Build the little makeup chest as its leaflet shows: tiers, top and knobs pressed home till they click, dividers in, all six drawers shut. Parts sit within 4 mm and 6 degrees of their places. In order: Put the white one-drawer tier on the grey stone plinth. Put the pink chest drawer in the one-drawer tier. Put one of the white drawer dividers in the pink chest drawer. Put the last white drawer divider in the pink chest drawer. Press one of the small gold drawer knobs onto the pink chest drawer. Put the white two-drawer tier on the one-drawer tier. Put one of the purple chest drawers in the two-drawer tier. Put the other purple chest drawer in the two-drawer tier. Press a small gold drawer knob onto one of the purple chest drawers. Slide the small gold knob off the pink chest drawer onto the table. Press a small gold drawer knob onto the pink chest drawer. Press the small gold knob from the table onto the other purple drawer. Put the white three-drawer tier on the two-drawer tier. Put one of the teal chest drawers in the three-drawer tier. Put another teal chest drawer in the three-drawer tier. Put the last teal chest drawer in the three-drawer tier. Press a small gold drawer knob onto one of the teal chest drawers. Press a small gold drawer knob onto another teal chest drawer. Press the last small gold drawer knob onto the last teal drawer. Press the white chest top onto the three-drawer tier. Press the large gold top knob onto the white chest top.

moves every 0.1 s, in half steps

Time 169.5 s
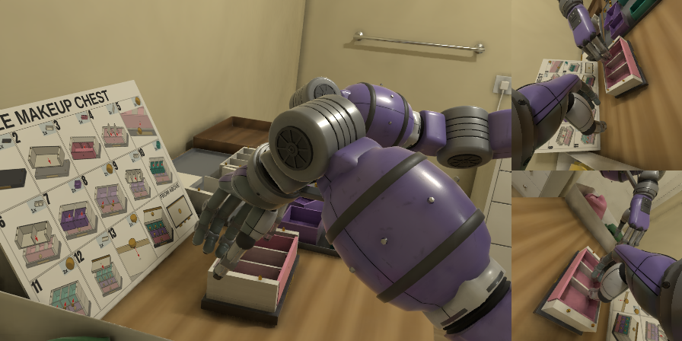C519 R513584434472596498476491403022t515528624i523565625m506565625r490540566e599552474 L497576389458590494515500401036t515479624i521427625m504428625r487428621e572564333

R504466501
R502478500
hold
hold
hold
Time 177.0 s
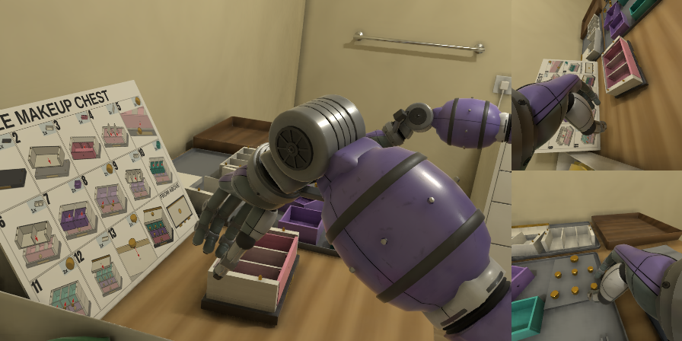C519 R566599552460584463431499573016t515524624i515569625m506543574r490540566e667554516 L497575389458590494515500401036t515479624i521427625m504428625r487428621e572565333

R500512500
R500510500
R498506500
hold
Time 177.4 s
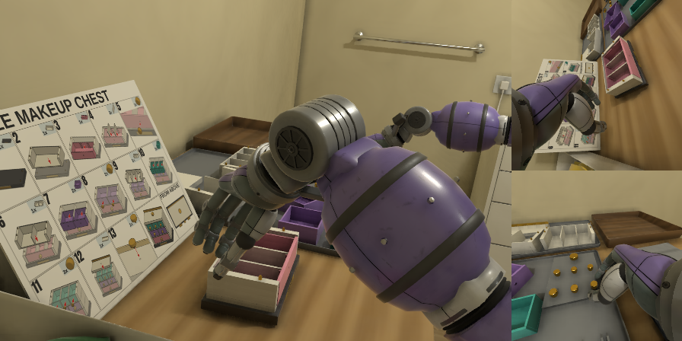C519 R566601552460584463432499573017t515524624i515568625m506543574r490540566e667555516 L497575389458590494515500401036t515479624i521427625m504428625r487428621e572565333

hold
R500502500i500499500
Ri500497500
hold
Ri500496500
Ri500496500
Ri500496500
Ri500496500
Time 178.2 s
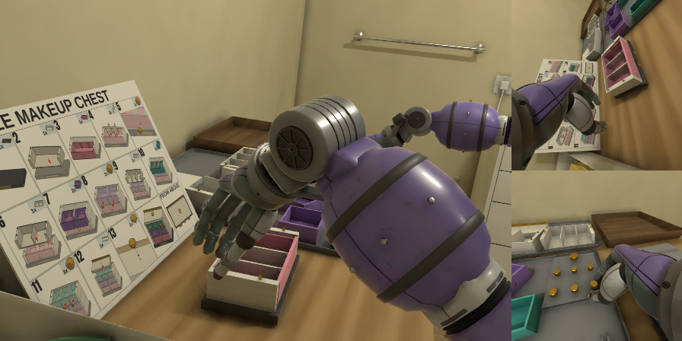C519 R566601552460584463432499573015t515524624i515564625m506543574r490540566e667555516 L497575389458590494515500401036t515479624i521427625m504428625r487428621e572565333

Ri500495500
R500498500i500495500
R500494500i500495500
R500488500i500495500
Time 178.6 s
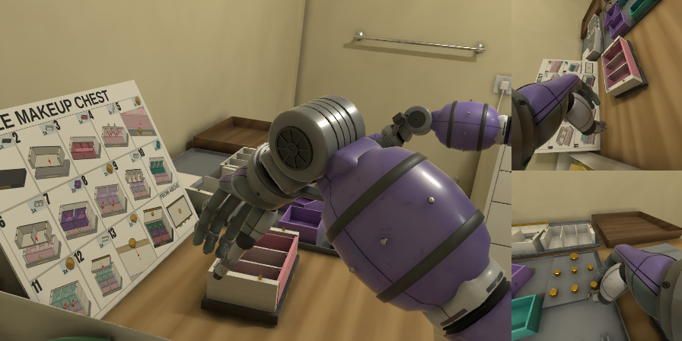C519 R566600552460584463431499573011t515524624i516558626m506543574r490540566e667555516 L497576389458590494515500401036t515479624i521427625m504428625r487428621e572565333

R500484500i500495500
R500480500i501494500
R500476500t500501500
R500474500t501510499i502491497m500500499r500500499
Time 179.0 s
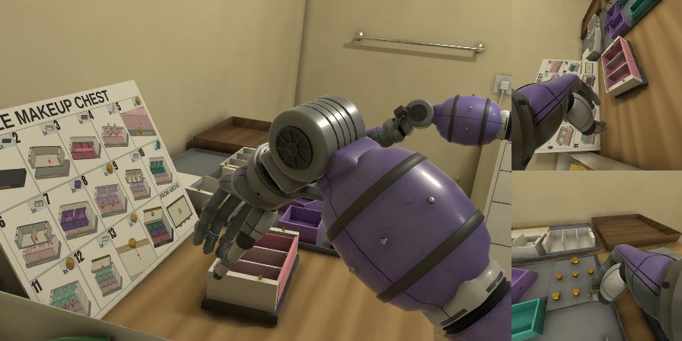C519 R566596552460584463432499573008t515525624i517552626m506543574r490540566e668553517 L497575389458590494515500401036t515479624i521427625m504428625r487428621e572565333

R502474500t500503500i500497499m500501500r500500501
R502482500t500505500r500500501
Rt499504500i499503501m500500501
Rt500505500
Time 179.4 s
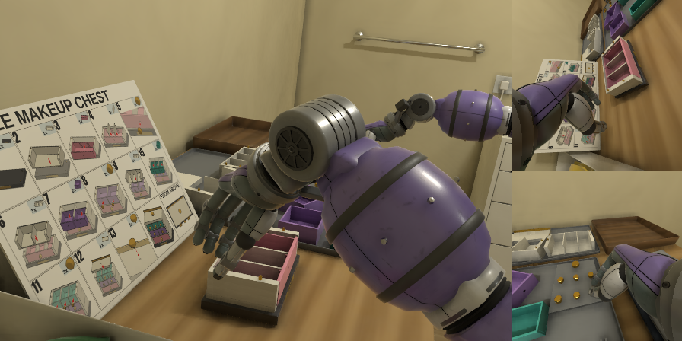C519 R566593552460584463432499573000t515532624i517550625m506544574r490540567e668552517 L497575389458590494515500401036t515479624i521427625m504428625r487428621e572565333

Rt500505500
Rt500501501i499506501
Rt500494500i498515500
Rt500490500i498517500
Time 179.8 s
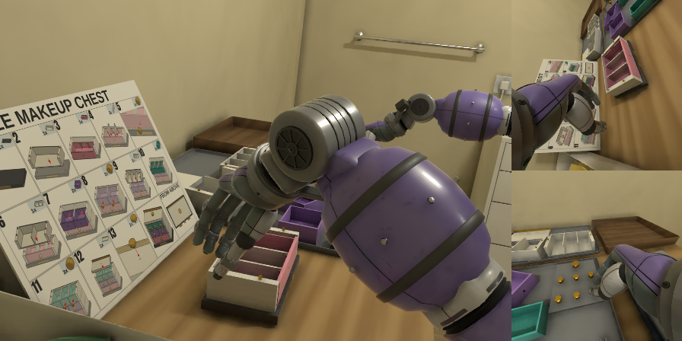C519 R566593552460584463432499573005t515532624i516559625m506543575r490540567e668552517 L497575389458590494515500401036t515479624i521427625m504428625r487428621e572565333

hold
hold
Ri500502500
hold
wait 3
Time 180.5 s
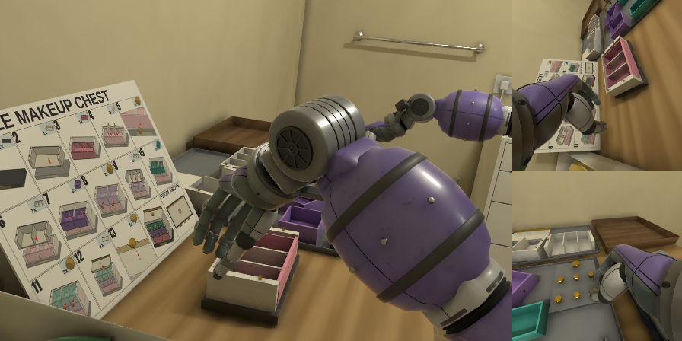C519 R566593552460584463432499573016t515525624i515568625m506543575r490540567e668552517 L497575389458590494515500401036t515479624i521427625m504428625r487428621e572565333

R498504501
R498508500499500498500
R498514500
R498516500499500498500
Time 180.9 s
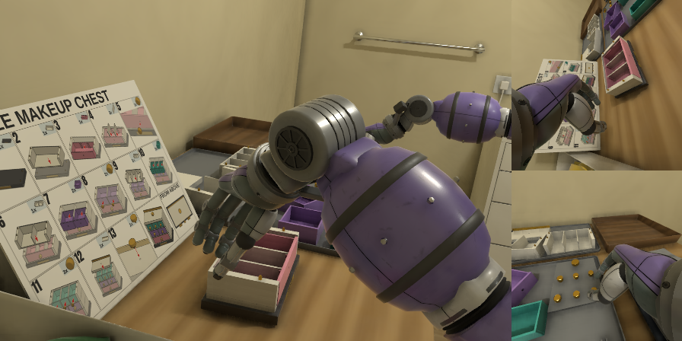C519 R566595552461584462431501573016t515525624i515568625m506543575r490540567e667552517 L497575389458590494515500401036t515479624i521427625m504428625r487428621e572565333

R500518500497500497500
R500516500
R500514500
R500510500
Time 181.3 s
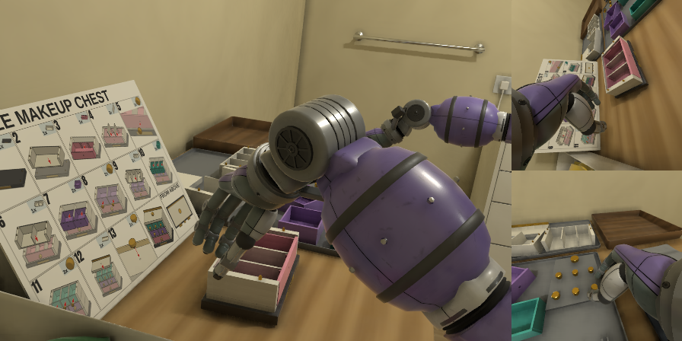C519 R566598552462584461431503573016t515525624i515568625m506543575r490540567e666554517 L497575389458590494515500401036t515479624i521427625m504428625r487428621e572565333

R500504500498500500500
hold
hold
hold
R500504498
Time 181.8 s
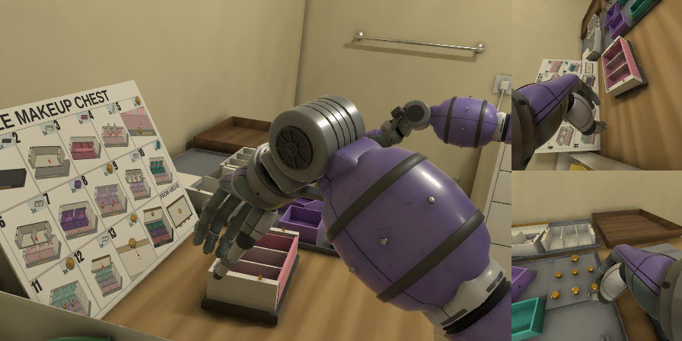C519 R566599552462584460431503573016t515525624i515568625m506543575r490540567e665554516 L497575389458590494515500401036t515479624i521427625m504428625r487428621e572565333

R500508498
R500510500
R500510500
hold
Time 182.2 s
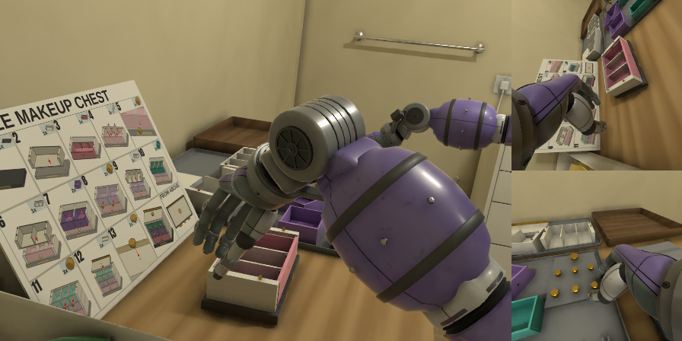C519 R566601552462584460431503573016t515525624i515568625m506543575r490540567e665555516 L497575389458590494515500401036t515479624i521427625m504428625r487428621e572565333

hold
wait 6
Rt500505500i500495500
hold
R500500502t500505500i500495500
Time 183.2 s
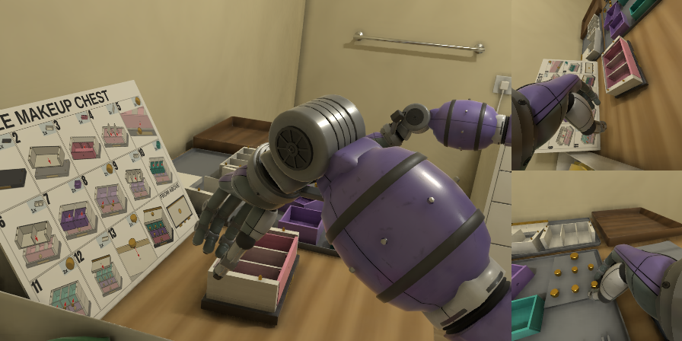C519 R566601552462584460431503573011t515528624i515565625m506543574r490540567e665555516 L497575389458590494515500401036t515479624i521427625m504428625r487428621e572565333

Rt500504500i500495500
Rt500504500i501495500
Rt500504500i501495500
Rt500504500i501495500
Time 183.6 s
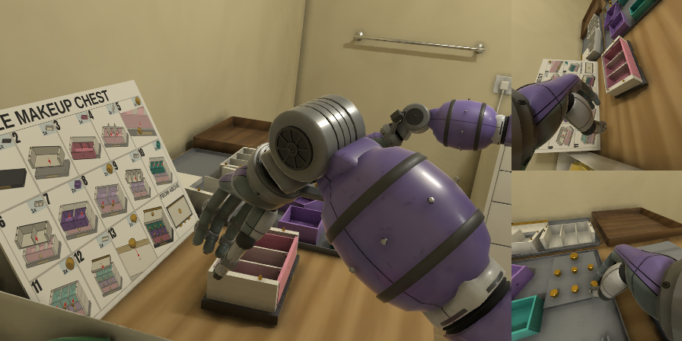C519 R566601552462584460431503573004t515532624i516560626m506543574r490540567e665555516 L497575389458590494515500401036t515479624i521427625m504428625r487428621e572565333

Rt500503499i500496499r500500499
Rt501511496i502489495m500500497r500500497
Rt502519493i503482492
Rt502521492i503481492m500500497r500500497
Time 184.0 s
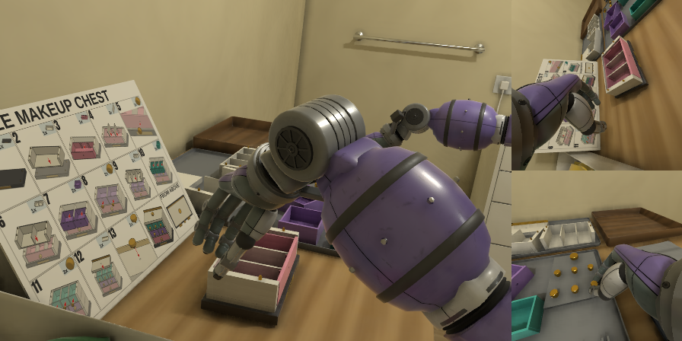C519 R566601552462584460431503573002t515534624i516558625m506544572r490540564e665555516 L497575389458590494515500401036t515479624i521427625m504428625r487428621e572565333

Rm500500497r500500497
Rm500500497r500500497
Ri504480492m500500497r500500497
Rt502519493m500500497r500501497
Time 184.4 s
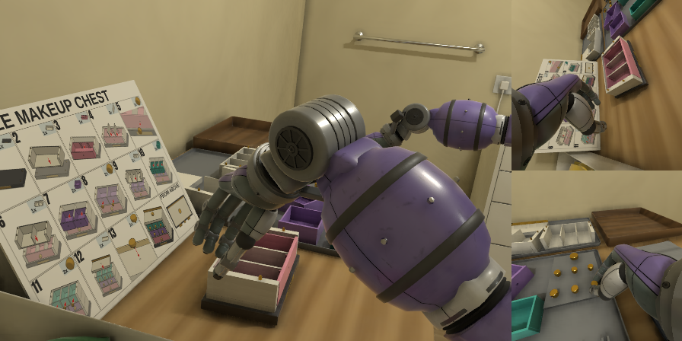C519 R566601552462584460431503573001t515535624i517558625m506544569r490540561e665555516 L497575389458590494515500401036t515479624i521427625m504428625r487428621e572565333

hold
R500500500t504519493m500500497r500501497
hold
Rt507519493m500500497r500501498
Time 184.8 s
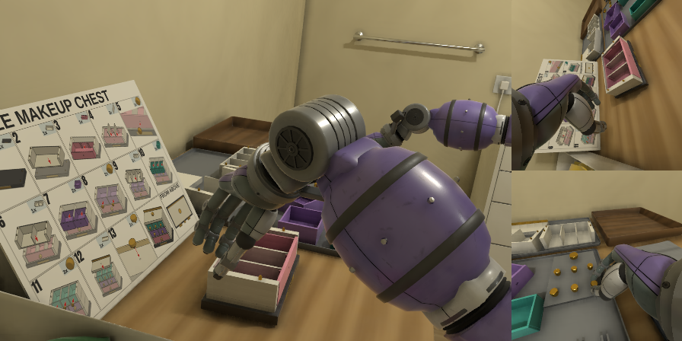C519 R566601552462584460431503573000t512535623i522557625m506544565r490542557e665555516 L497575389458590494515500401036t515479624i521427625m504428625r487428621e572565333

hold
Rt509519493i497481491m500501498r500501499
hold
Rt509517494i499483492m500501499
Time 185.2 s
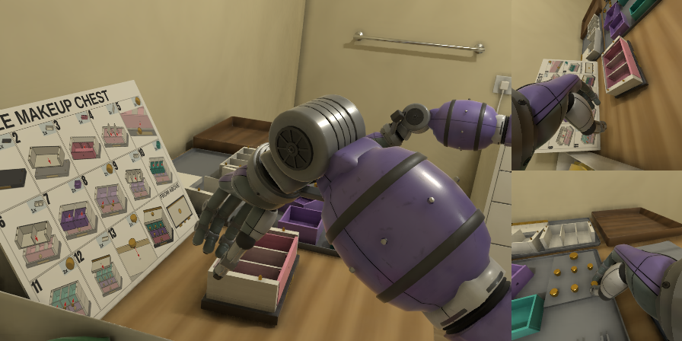C519 R566601552462584460431503573001t514535624i517558625m506544563r490543556e665555516 L497575389458590494515500401036t515479624i521427625m504428625r487428621e572565333

Rt505517494i503485494
Rt502518494
R500498498i503484494
R500494500t500518493i502483493
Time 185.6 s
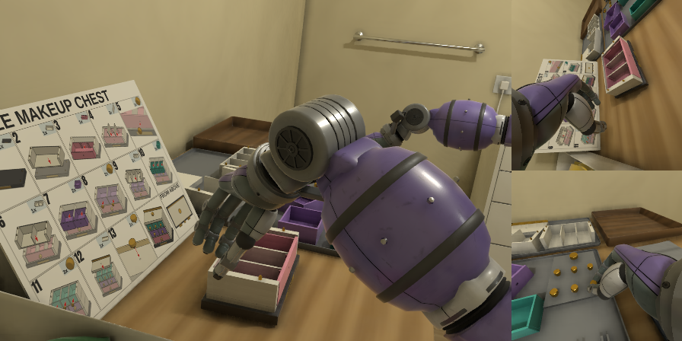C519 R566601552462584460431503573002t519535624i516558625m506545563r490543556e665555516 L497575389458590494515500401036t515479624i521427625m504428625r487428621e572565333

R500490500i503482492
R500490500t500518493i503481492
R500488500
R500486500t500519493e501486504
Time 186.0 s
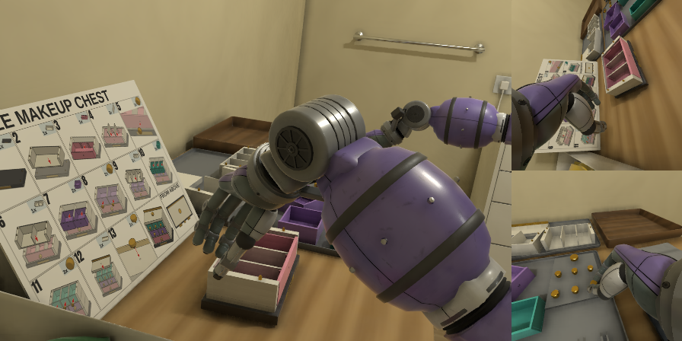C519 R566599552462584461431503573002t519535624i516558625m506545562r490543556e666555516 L497575389458590494515500401036t515479624i521427625m504428625r487428621e572565333

R500482500
R500476500
R500474500
R501472502
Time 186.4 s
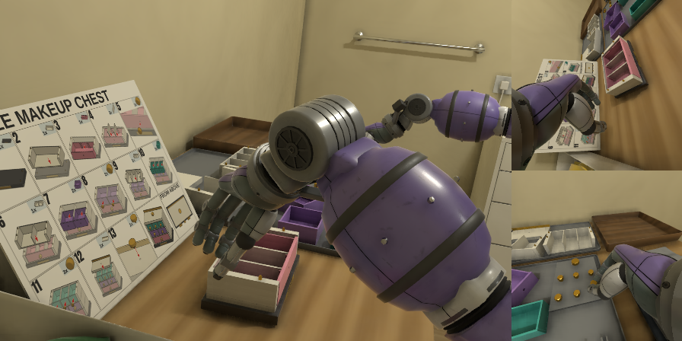C519 R566594552462584460431503573002t519535624i516558625m506545562r490543556e666552517 L497576389458590494515500401036t515479624i521427625m504428625r487428621e572564333

R502476500t499519493
hold
hold
hold
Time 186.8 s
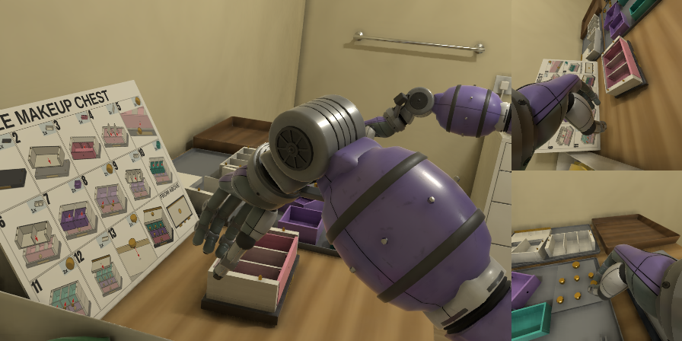C519 R566591552462584460431503573002t518535624i516558625m506545562r490543556e667550518 L497576389458590494515500401036t515479624i521427625m504428625r487428621e572564333

R497496485506494501500t499518493
R495492468512488503500t498517494i503483493
R494488454518484504500 L500502500
R493484443519482505500t499515495i503484494
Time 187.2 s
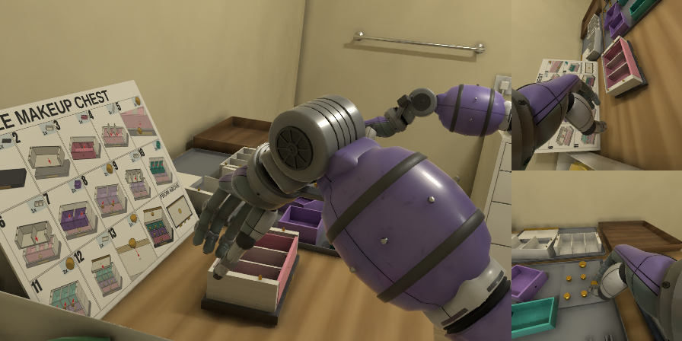C519 R565589547463586465426497568002t516535624i516558625m506545562r490543556e670549518 L497576389458590494515500401036t515479624i521427625m504428625r487428621e572564333

R494482437521480507500 L500504502
R494482437523478507500t501515495i503485494
R492482437523478507500 L501504502
R492482437521480507500
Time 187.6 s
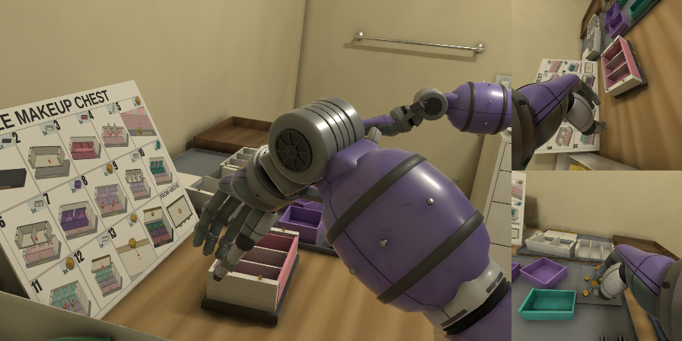C519 R563586534464590474417482554002t515534624i517558625m506545562r490543556e675545519 L497576389458590494515500401036t515479624i521427625m504428625r487428621e573565333

R494482439521480505500t502514495i502485495 L500502500
R494482439521480505500 L500502500
R492484437521478507500 L500504500
R493484433523478507500
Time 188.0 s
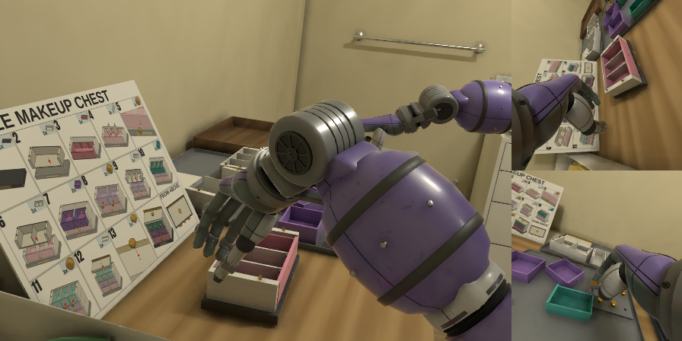C519 R562582521463592484412471537002t515534624i517558625m506545562r490543556e676543519 L497577390458590494515500401036t515479624i521427625m504428625r487428621e573565333

R493484435523478505500 L500502502
R492486437521480505500 L501502502
R492488439521480507500 L501504502
R492492437521478507500 L501506502
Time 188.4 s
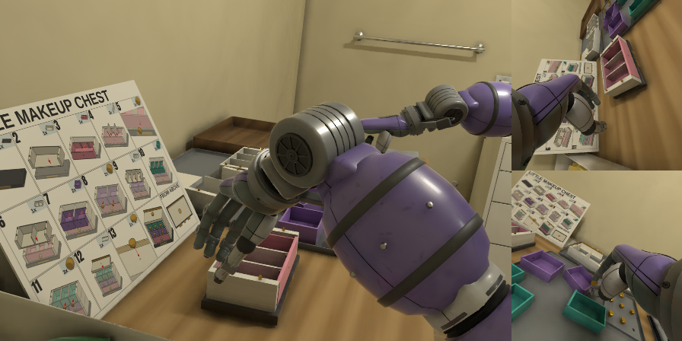C519 R560579507461592494409463518002t515534624i517558625m506545562r490543556e675545519 L497577390458590494515500401036t515479624i521427625m504428625r487428621e573565333

R492494437523478507500e486514499 L501506502
R491496440521480507500 L501506502
R489500440521480505500t503514495i501486494 L500504502
R487502442523478505500 L500504502
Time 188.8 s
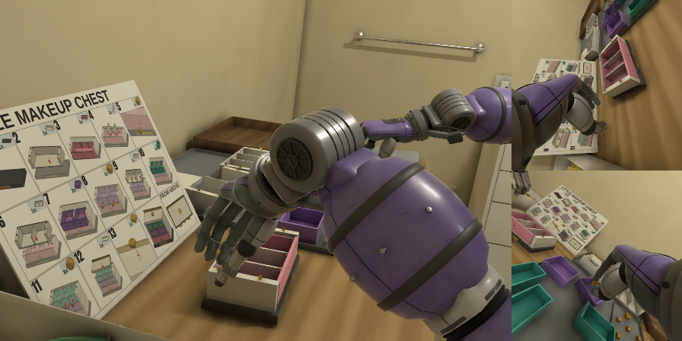C519 R558578494457590503410457496002t515534624i517558625m506545562r490543556e671550518 L497579390458590494515500401036t515479624i521427625m504428625r487428621e573566333

R487504442523478507500 L501504502
R487504442521478507500 L501504502
R487502442521480507500 L501504502
R487504442523480505500 L501506502
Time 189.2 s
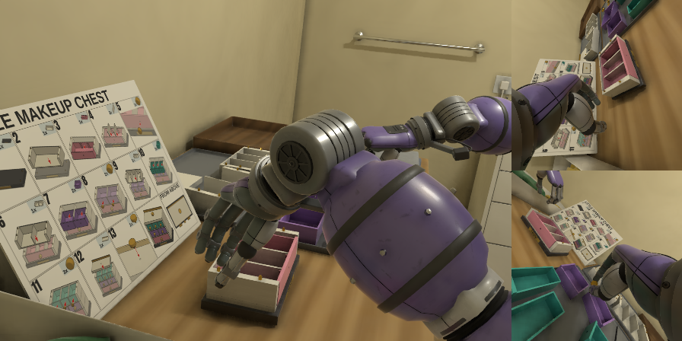C519 R554579482452587511414455475002t516534624i516558625m506545562r490543556e666556516 L498580391458590494515500401036t515479624i521427625m504428625r487428621e573567333

R487504442523480505500 L501506502
R488504444521480507500 L501506502
R494502466513488505500 L501504502
hold
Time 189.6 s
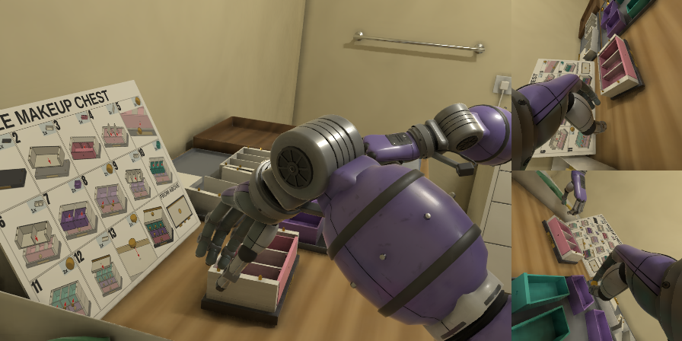C519 R552579472447583517420457458002t516534624i516558625m506545562r490543556e660561513 L498581391458590494515500401036t515479624i521427625m504428625r487428621e574568333

hold
R500500500
R499500496500498500500
R496502474510490502500 L500502500
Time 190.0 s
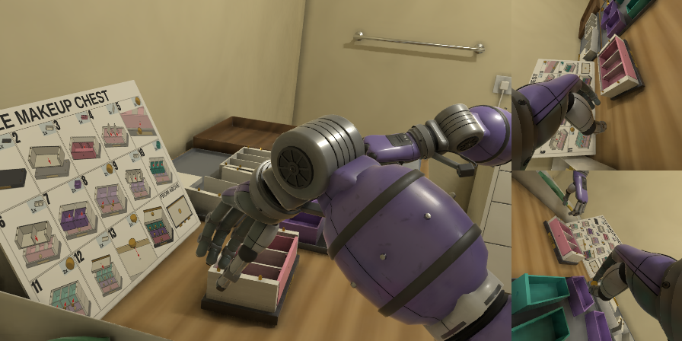C519 R552579471446583517421457456002t516534624i516558625m506545562r490543556e659561513 L498581391458590494515500401036t515479624i521427625m504428625r487428621e574568333

R490504453518484504500 L500506502
R487504440521480505500 L500508502
R487504440523478505500 L501508502
R489504442523480507500 L501506502
